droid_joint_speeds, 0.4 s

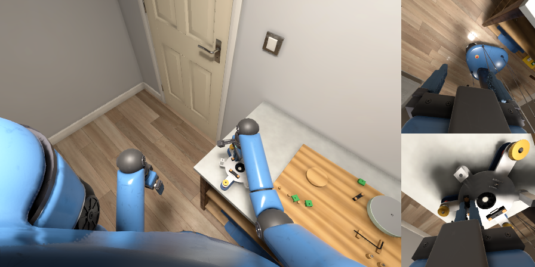R joints -24 21 79 0 -100 80, 522 -15 59, 0 0 -100, -83 -56 0, 11. L joints 21 -23 137 0 -114 -21, 264 287 110, 0 0 -100, 0 -100 0, 94. Torso joints 783. Base. Camera 97 22 836, 53 17 -83, 31 -95 0

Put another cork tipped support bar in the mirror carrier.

[0.00, 0.00, -0.03, 0.00, 0.03, 0.00, 1.00, 0.00, 0.00, 0.00, 0.00, 0.00, 0.00, 0.00, 0.000, 0.000, 0.000, 0.000]
